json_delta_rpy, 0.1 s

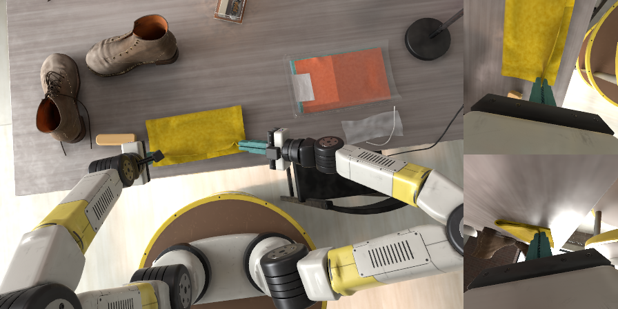R 431 -95 26, 28 79 -55, -90 1 -44, 3. L 431 187 29, 24 -9 -97, -97 1 -24, 3. Camera 302 -43 942, 11 -1 -99, -13 -99 0

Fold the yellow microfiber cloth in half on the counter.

{"right": {"position": {"x": -1.0, "y": -2.6, "z": 2.2}, "grip": 0.16}, "left": {"position": {"x": -0.7, "y": 0.3, "z": 4.9}, "grip": 0.20}}
